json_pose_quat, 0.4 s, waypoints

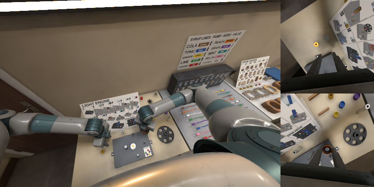R 346 -118 109, 0 0 -100, -65 -76 0, 39. L 357 145 97, 0 0 -100, 94 -35 0, 46. Base. Camera 130 -22 810, 62 -18 -76, -28 -96 0
{"right": {"position": [0.346, -0.118, 0.109], "rotation": [0.002, 0.938, -0.346, -0.002], "gripper": 0.039}, "left": {"position": [0.357, 0.145, 0.097], "rotation": [0.000, -0.821, -0.571, 0.002], "gripper": 0.046}, "base": [0.000, 0.000, 0.000]}

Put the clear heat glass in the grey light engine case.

{"right": {"position": [0.286, -0.023, 0.108], "rotation": [0.000, 0.940, -0.342, 0.001], "gripper": 0.029}, "left": {"position": [0.385, 0.215, 0.050], "rotation": [-0.003, -0.821, -0.572, 0.001], "gripper": 0.050}, "base": [0.001, 0.000, 0.000]}
